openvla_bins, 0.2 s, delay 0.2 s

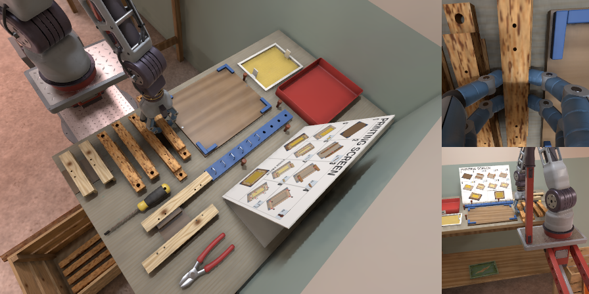R -202 -83 739, -10 43 90, 77 -54 34, 23, tips 18 -19 146, 18 20 146, -18 20 146, -18 -19 146. Base. Camera 1505, 10 -43 -90

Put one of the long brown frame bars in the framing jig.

138 119 114 129 122 115 17 128 128 128 128 128 128 128 128 128 128 128 128 128 128 128
